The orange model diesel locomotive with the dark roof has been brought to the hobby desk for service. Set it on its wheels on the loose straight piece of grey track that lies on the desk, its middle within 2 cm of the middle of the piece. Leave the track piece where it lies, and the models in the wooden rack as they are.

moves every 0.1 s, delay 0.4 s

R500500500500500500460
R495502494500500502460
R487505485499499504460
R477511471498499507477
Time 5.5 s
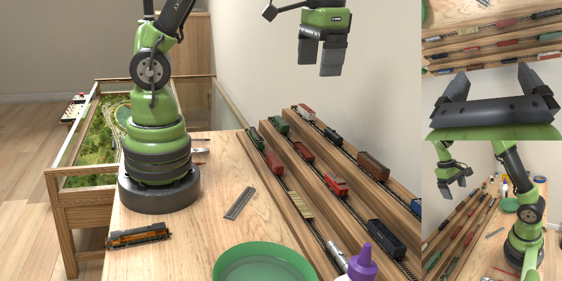C525 R551542422501600500485500599094

R467516460497498510500
R460522453497498512500
R454526452497497514500
R452528453497497514500
R450529454497497514500
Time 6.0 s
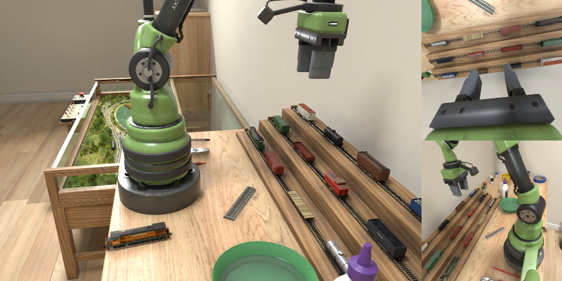C525 R546544416496600499484500599046

R449529455496497514500
R447530458496497514500
R445531462496497514500
R444533465497497514500
R443535470497498514500
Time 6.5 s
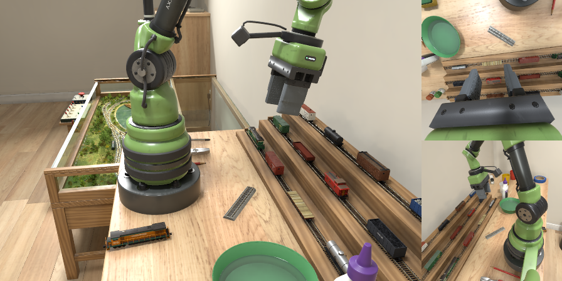C525 R527555396477597495481501598046

R442536473496498515500
R440535477496497515500
R439535480496497514500
R439536485497497514500
R440538489497497514500
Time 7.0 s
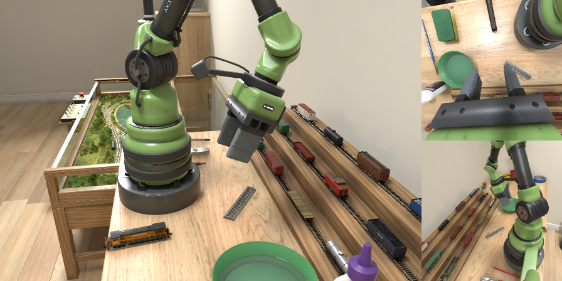C525 R504569381459591490477501597046

R445537494497497512500
R452534498498498510500
R462528500499498507500
R471521501499499503500
R482514500
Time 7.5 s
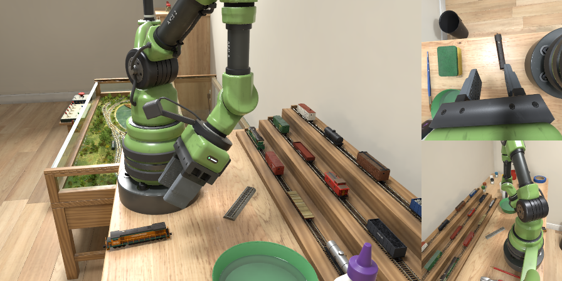C525 R479584374442579483473500596046

R490508500
hold
R499501500
hold
hold
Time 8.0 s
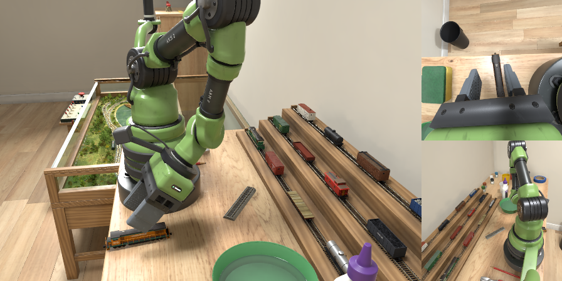C525 R465593374436575481472500596046

R495507502500500500492
R490514505
R490523506500501501496
R494527505
R498523503
R500517501
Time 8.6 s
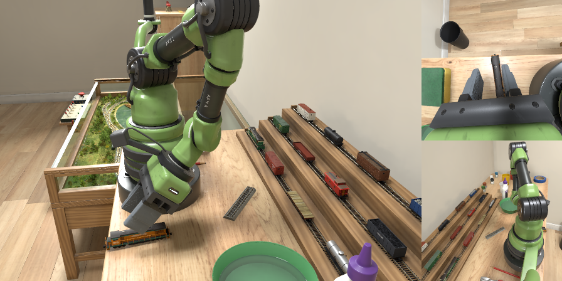C525 R464595374436575481471500596038

hold
hold
hold
R500501500500500499492
hold
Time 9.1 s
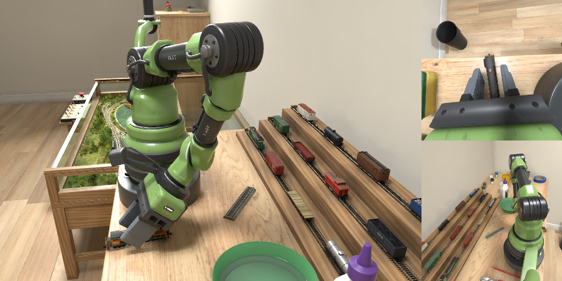C525 R462604375436574481472500596035

hold
R500500500500500500492
hold
R500500500500500500492
hold
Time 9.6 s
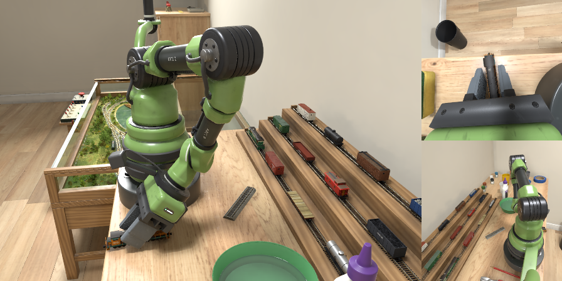C525 R462605375436575481472500596027

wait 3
R500495499
R500489499
R500483499
R500481499
R500485499
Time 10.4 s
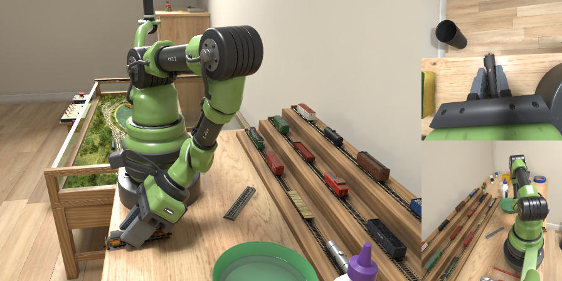C525 R462605375436575481472500596019

R500491500
hold
hold
hold
R511500498500495500500
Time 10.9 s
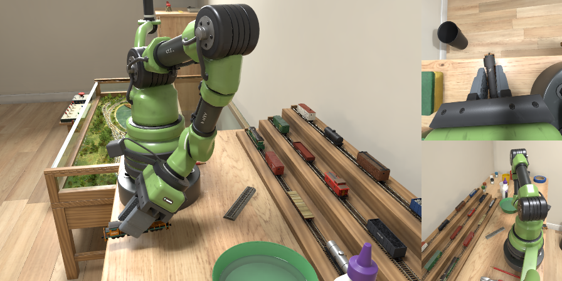C525 R462599375436575481472500596019

R524499496500491500500
R542499497500485500500
R555498500500481500500
R562499508500478500500
R565499516501477500500
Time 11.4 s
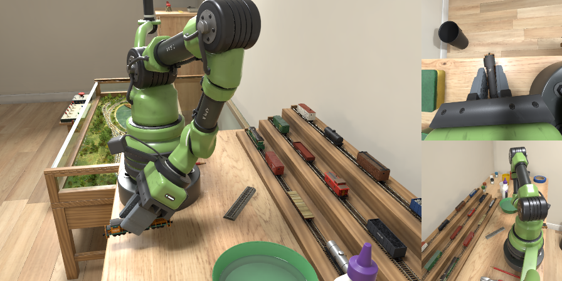C525 R464598375437575480470500595019

R564499524501477499500
R562499530501477499500
R556499537501477499500
R550500544501477499500
R541502547501477500500
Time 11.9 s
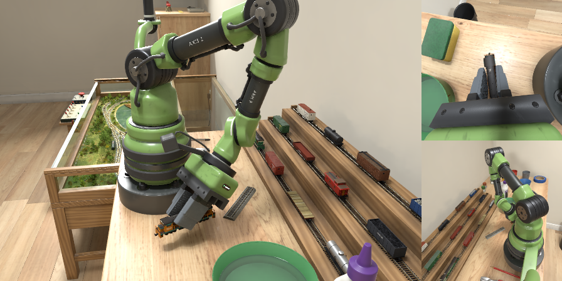C525 R487597377444574463445500583019

R533505547500478500500
R523507542500480500500
R516509535501484500500
R509509524501490500500
R504510514
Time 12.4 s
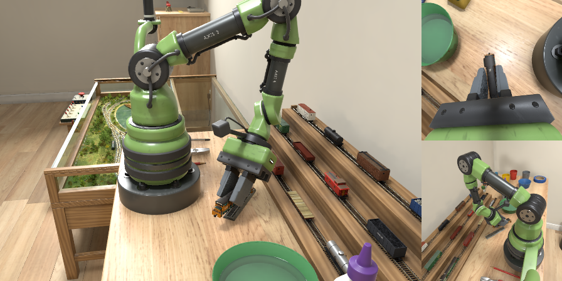C525 R508597393460574447420500561019

R501507506500498500500
hold
hold
hold
R500504500500501500500
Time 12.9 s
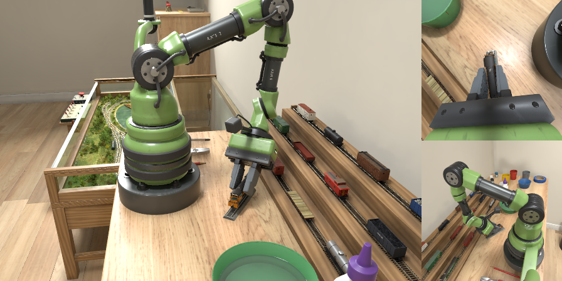C525 R514601404470575441411500546019

R500507501
R500507501
hold
R500502501
hold
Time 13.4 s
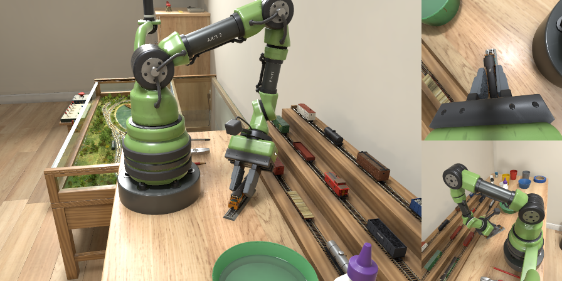C525 R514602405470574441411500546019

hold
hold
R500502500500500500517
hold
hold
hold
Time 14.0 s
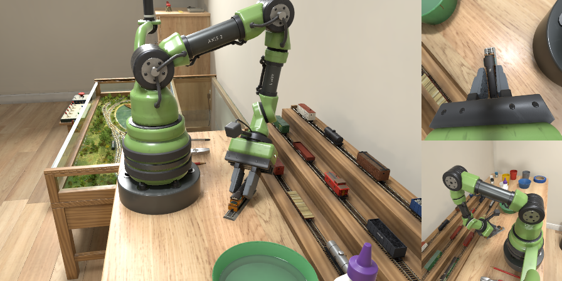C525 R514603405469574441411500546019

R500495500
R499486500
R499472500
R500459500
R500452499
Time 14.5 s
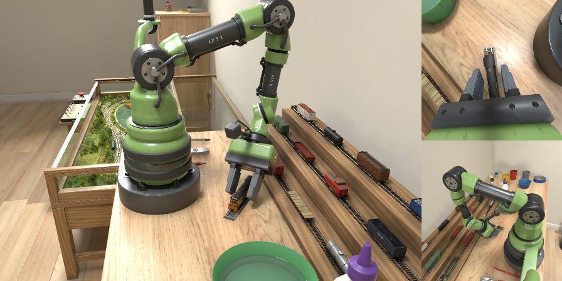C525 R514603405469574441411500546036

R500453498
R499463498
R499478499
R499490499
hold
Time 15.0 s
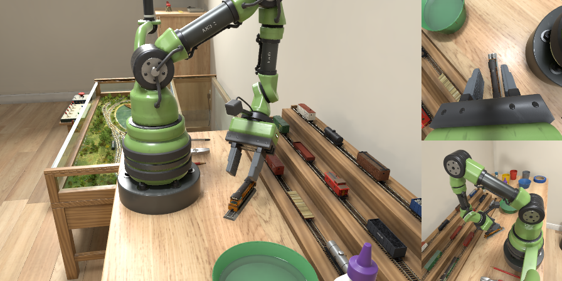C525 R514590405470575441411500546036

hold
hold
hold
hold
hold
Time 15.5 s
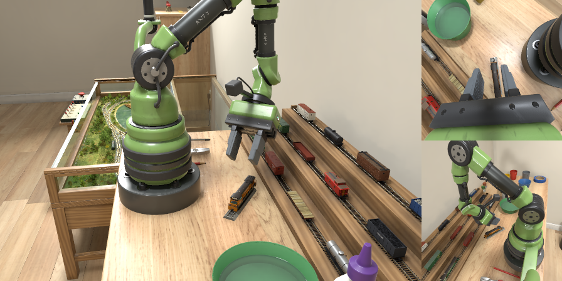C525 R514582405469575441411500546036

hold
hold
hold
hold
hold
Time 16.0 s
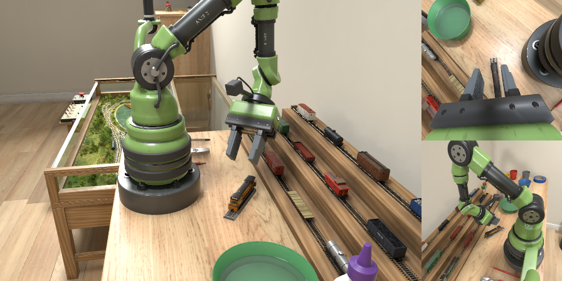C525 R514582405469574441411500546036

hold
hold
hold
hold
hold
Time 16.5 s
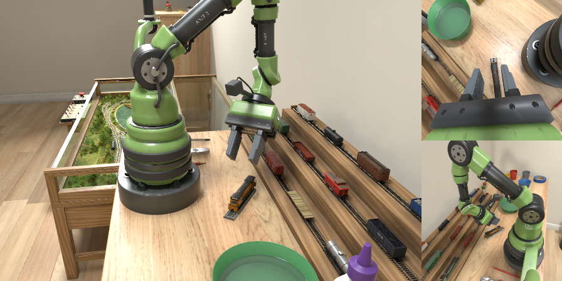C525 R514582405469574441411500546036

done
